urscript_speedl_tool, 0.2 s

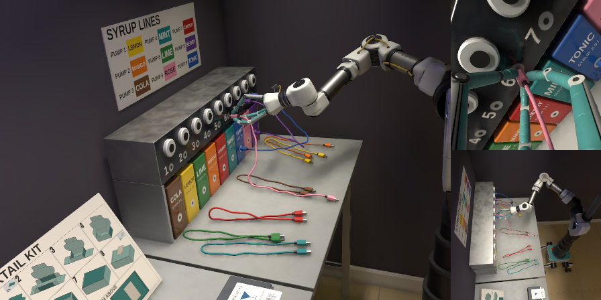R -16 567 1576, -85 38 37, 35 92 -15, 11, tips 0 -20 197, 7 2 197, -8 3 197. Base. Camera 1681, -4 41 91, 99 10 0

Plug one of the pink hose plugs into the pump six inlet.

speedl(in_tool([0.004, -0.008, 0.018, 0.00, 0.00, 0.00]), a=5)
rq_move(224)
set_thumb([0.000, 0.000, 0.000])
set_index([0.000, 0.000, 0.000])
set_middle([0.000, 0.000, 0.000])
set_base([0.000, 0.000, 0.00])
